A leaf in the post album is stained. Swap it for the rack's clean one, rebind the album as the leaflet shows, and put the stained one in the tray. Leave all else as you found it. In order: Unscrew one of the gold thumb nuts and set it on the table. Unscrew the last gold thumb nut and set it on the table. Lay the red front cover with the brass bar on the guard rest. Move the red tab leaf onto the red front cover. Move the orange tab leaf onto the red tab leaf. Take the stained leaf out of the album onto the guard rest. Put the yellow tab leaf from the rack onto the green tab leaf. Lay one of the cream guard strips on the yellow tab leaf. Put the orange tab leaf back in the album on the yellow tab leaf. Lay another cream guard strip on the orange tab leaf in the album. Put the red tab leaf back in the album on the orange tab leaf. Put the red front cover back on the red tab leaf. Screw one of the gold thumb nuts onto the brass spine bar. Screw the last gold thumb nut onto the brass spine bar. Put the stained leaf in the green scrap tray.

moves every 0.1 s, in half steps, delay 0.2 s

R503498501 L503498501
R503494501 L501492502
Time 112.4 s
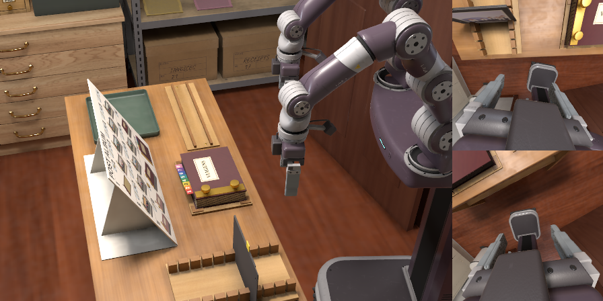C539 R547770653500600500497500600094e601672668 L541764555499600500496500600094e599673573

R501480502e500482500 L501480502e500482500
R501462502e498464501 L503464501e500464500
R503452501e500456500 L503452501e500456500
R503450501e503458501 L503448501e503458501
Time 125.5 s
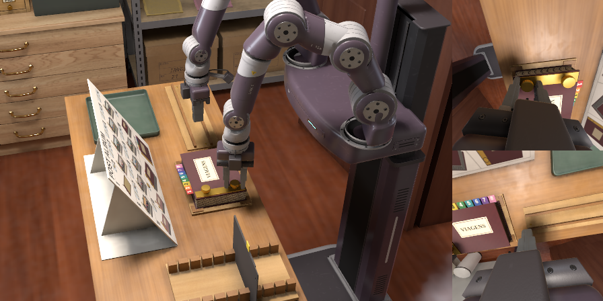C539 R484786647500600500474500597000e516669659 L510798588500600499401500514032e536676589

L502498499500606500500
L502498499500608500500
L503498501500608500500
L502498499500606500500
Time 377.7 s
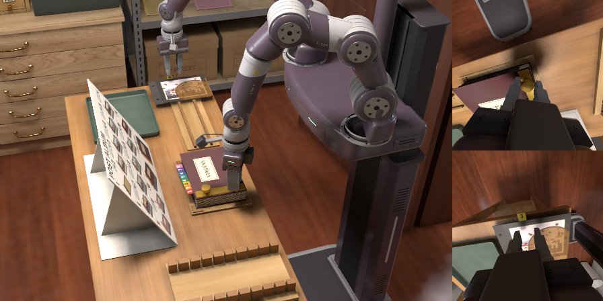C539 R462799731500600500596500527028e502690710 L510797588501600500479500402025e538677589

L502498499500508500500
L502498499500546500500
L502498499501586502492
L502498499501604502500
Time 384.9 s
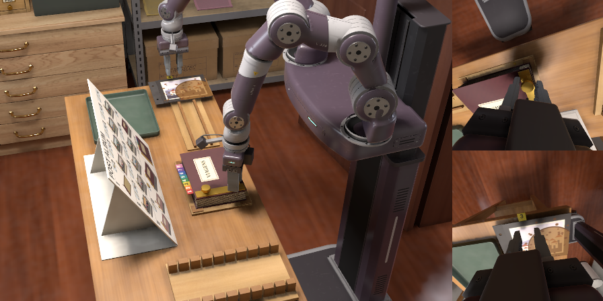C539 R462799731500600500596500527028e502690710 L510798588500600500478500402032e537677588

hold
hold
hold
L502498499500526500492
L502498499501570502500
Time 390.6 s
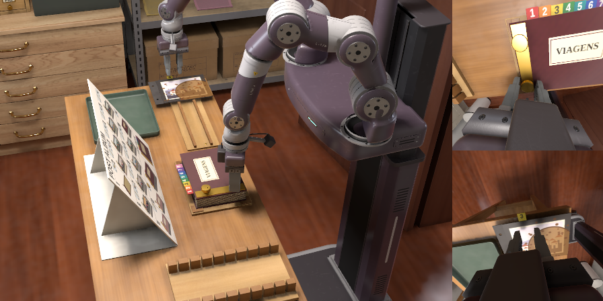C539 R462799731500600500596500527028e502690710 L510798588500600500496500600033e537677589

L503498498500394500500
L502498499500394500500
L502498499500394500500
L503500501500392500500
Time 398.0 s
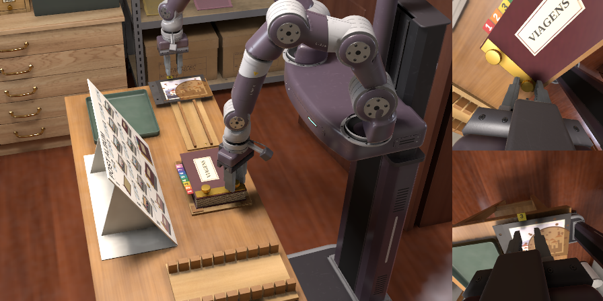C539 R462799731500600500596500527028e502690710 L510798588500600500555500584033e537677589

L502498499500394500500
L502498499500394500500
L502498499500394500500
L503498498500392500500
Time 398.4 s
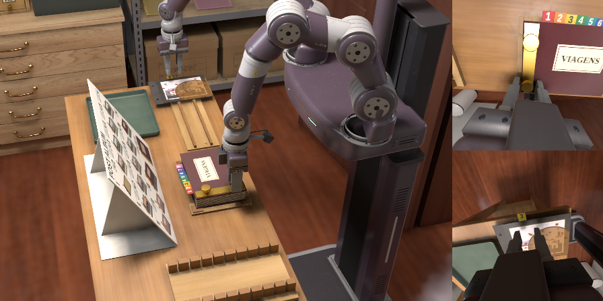C539 R462799731500600500596500527028e502690710 L510798588500600500475500597033e537677589

L503500498500390500500
L502500499498392501500
L502498499498394501500
L503498501500394500500
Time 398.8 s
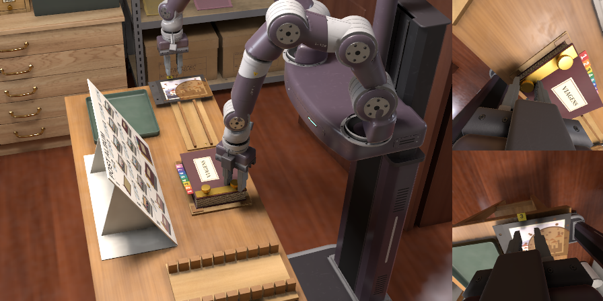C539 R462799731500600500596500527028e502690710 L510798588500600500417500555033e537677588

L503498498500392500500
L503498498500392500500
L502500499500394500500
L502500499498394501500
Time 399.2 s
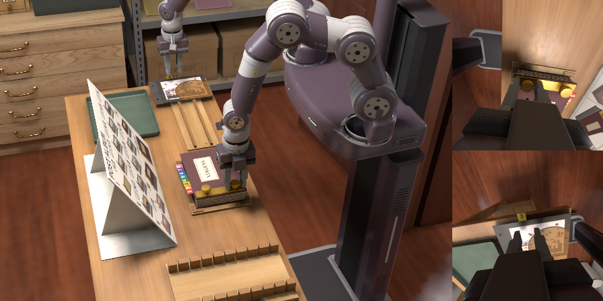C539 R462799731500600500596500527028e502690710 L510798588500600500406500466033e537677589

L502498499498392501500
L503498501500400500500
L503498498500438500500
hold
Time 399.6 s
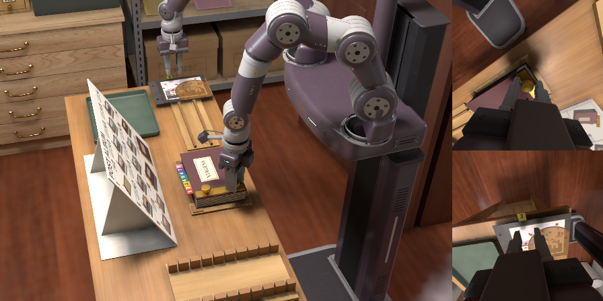C539 R462799731500600500596500527028e502690710 L510798588500600500461500408033e537677589

hold
L502500499500500500492
hold
L502498499500500500492
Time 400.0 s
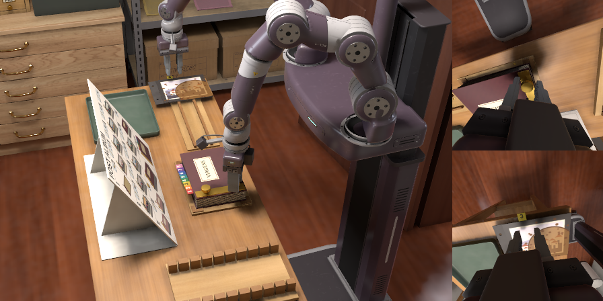C539 R462799731500600500596500527028e502690710 L510798588500600500478500402033e537677588

hold
L502498499501508502500
L502498499501544502500
L502498499500582500492
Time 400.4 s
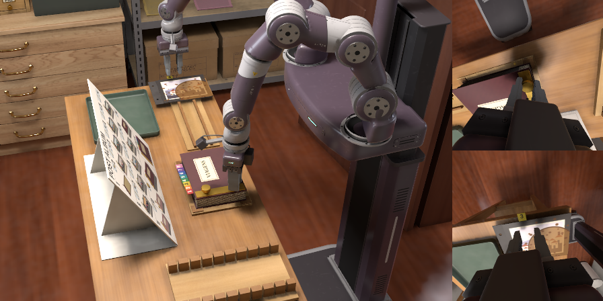C539 R462799731500600500596500527028e502690710 L510798588500600500478500403023e537677589

L502498499500598500500
L502498499500600500500
L502498499502600499500
L502498499502600499500
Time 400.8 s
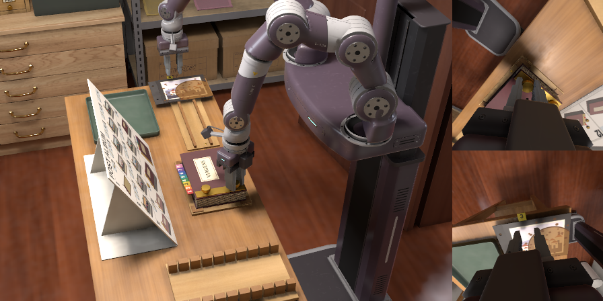C539 R462799731500600500596500527028e502690710 L510798588500600500426500433023e537677589

L502498499502600499500
L502498499502600499500
L502498499502600499500
L502498499502600499500
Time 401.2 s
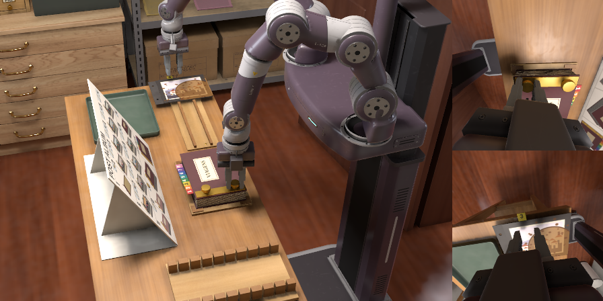C539 R462799731500600500596500527028e502690710 L510798588500600500400500495023e537677589

L502498499502600499500
L502498499500602500500
L503498498500600500500
L503498498502600499500
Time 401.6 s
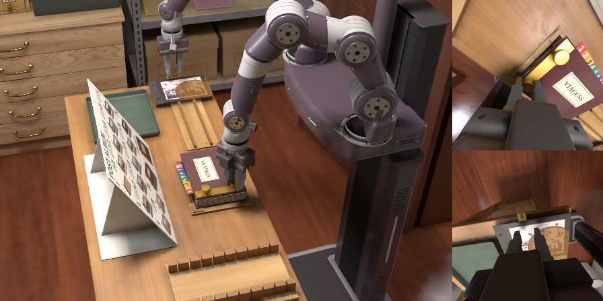C539 R462799731500600500596500527028e502690710 L510798588500600500425500567023e537677589

L503498498502600499500
L502498499500600500500
L502498499500600500500
L502498499503600501500
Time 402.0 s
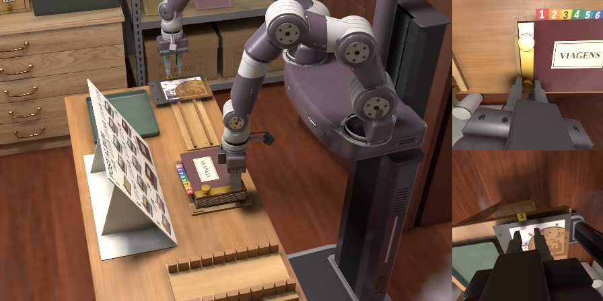C539 R462799731500600500596500527028e502690710 L510798588500600500494500600023e537677589

L503498498503600501500
L503498498500602500500
L503498498500600500500
L502498499502600499500
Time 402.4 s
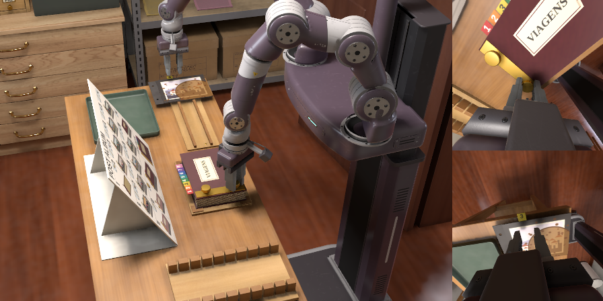C539 R462799731500600500596500527028e502690710 L510798588500600500573500569023e537677588

L502498499500600500500
L502498499500600500500
L502498499502600499500
L502498499502602499500
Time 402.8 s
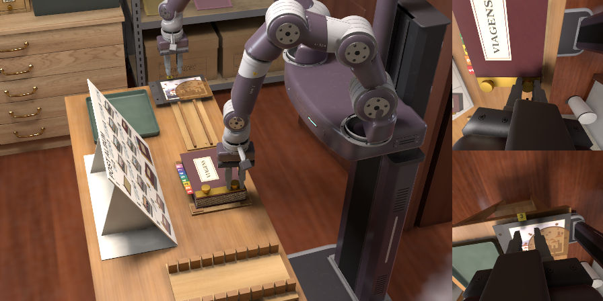C539 R462799731500600500596500527028e502689710 L510798588500600500600500508023e537677589

L503498498501604502500
L503498498501596502500
L504498500500558500500
L504498500500522500500
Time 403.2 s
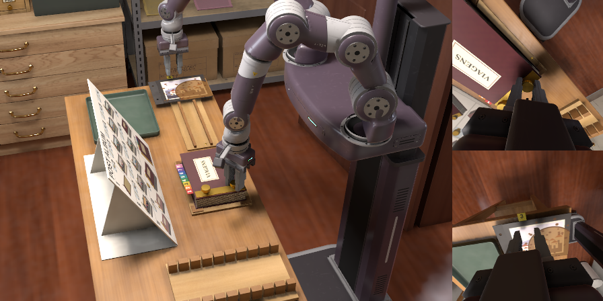C539 R462799731500600500596500527028e502690710 L510798588500600500571500430024e537677589

L502496499
L502494499
hold
hold
R499504505 L503494498500500500514
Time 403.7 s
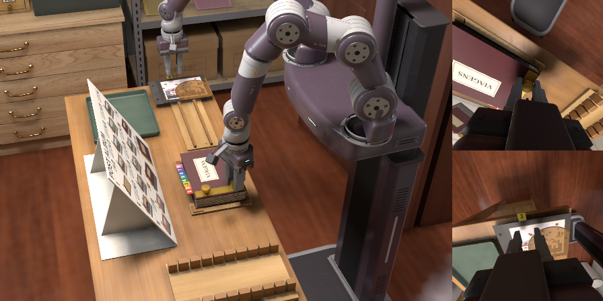C539 R462799731500600500596500527028e502690710 L510798588500600500558500419023e537677589

R493512516500502500500 L503492498
R487520526 L503484501
R483524531 L502476499
R487524526 L501472495500498500500
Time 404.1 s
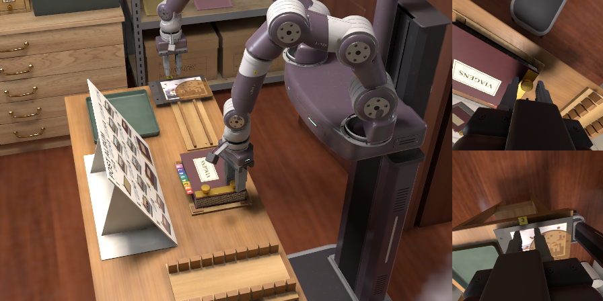C539 R460801734500600499596500526028e501692711 L510797588500600500558500419037e537676589

R493522516 L500470488500492500509
R497520506 L500474477500480500500
R501516502 L498480469500470500507
R502508499 L496482465500466500500
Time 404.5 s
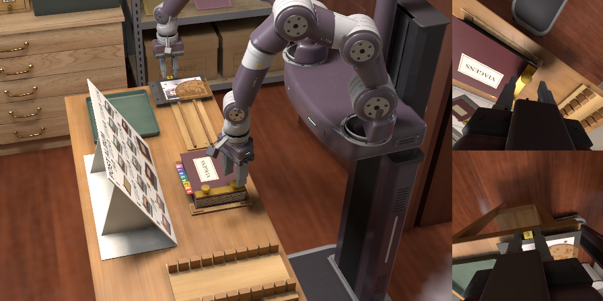C539 R457807739500600499596500526028e499699714 L510791587500600500562500422046e541672588

R502500499501500502472 L496484465500466500507
L498484464500466500500
L497484463500466500507
R502490499 L495484464500468500500
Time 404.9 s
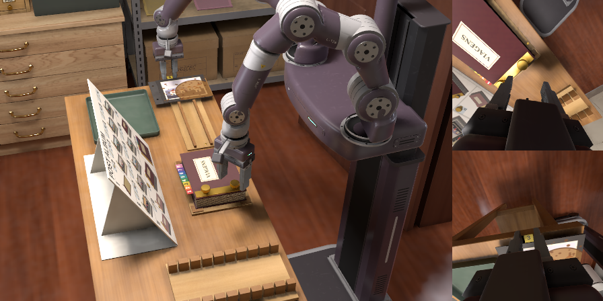C539 R457809739500600500596500526026e499702715 L509788580500600500578500438060e543670584

R502482499 L496484465500468500507
R502476499 L495482464499466498500
R503474498 L498484464497466499508
R502478499 L498484464498466501500
